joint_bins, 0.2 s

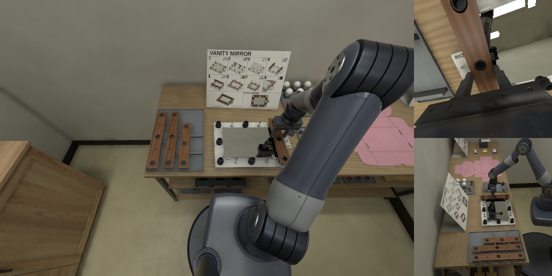R joints 12 44 91 0 45 -24, 499 -93 858, 0 0 -100, -21 98 0, 49. Torso joints 504. Base. Camera 9 167 1515, 52 10 -85, 20 -98 0

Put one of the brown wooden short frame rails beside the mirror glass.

128 132 128 128 124 128 91 128 128 128 128
